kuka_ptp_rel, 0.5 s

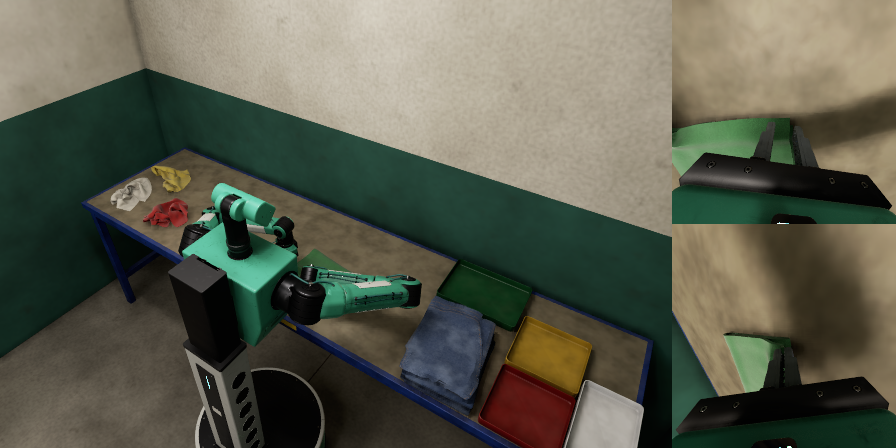R joints 69 31 -106 138 29 -101 24, 400 -101 28, 54 -6 -84, -83 8 -54, 3. L joints 56 39 -70 130 64 -102 62, 416 122 60, 5 -3 -100, 36 93 -1, 26. Torso joints 604. Base. Camera -679 -877 1470, 64 44 -63, 57 -82 0

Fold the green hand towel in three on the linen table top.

R: GRIP(5.1)
L: PTP_REL {A1 -2.26, A2 0.14, A3 3.04, A4 -2.27, A5 2.74, A6 0.36, A7 10.09}
L: GRIP(26.0)
